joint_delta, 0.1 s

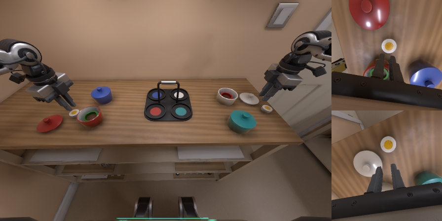R joints 106 61 -113 75 -80 83 -72, 492 -436 958, 1 0 -100, -99 12 -1, 21. L joints 96 70 -98 95 -88 87 -77, 440 397 950, 0 0 -100, 98 -19 0, 12. Torso joints 407. Base. Head 0 48. Camera 118 0 1278, 67 0 -74, 0 -100 0

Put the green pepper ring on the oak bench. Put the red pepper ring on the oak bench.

R508435476500526481555488 L512492509552506518560496 T497 B500500500 E500500
